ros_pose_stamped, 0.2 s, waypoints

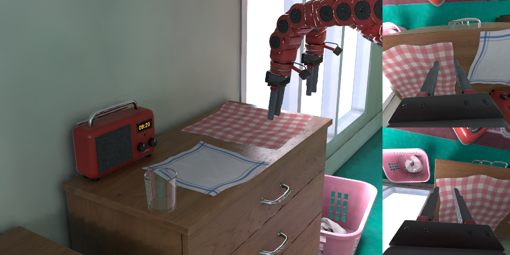R 256 -543 968, 1 -1 -100, 69 73 0, 36. L 465 -326 969, 9 -9 -99, 69 72 0, 36. Camera 961 1155 1504, -15 -93 -35, -99 16 -3
right_pose: {position: {x: 0.2564, y: -0.5432, z: 0.9679}, orientation: {x: 0.370, y: 0.929, z: -0.003, w: 0.009}}
right_gripper: {position: 0.0360}
left_pose: {position: {x: 0.4650, y: -0.3261, z: 0.9695}, orientation: {x: 0.371, y: 0.927, z: -0.024, w: 0.057}}
left_gripper: {position: 0.0360}

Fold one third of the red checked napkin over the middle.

right_pose: {position: {x: 0.2566, y: -0.5436, z: 0.9662}, orientation: {x: 0.370, y: 0.929, z: -0.003, w: 0.009}}
left_pose: {position: {x: 0.4653, y: -0.3266, z: 0.9666}, orientation: {x: 0.370, y: 0.927, z: -0.024, w: 0.057}}
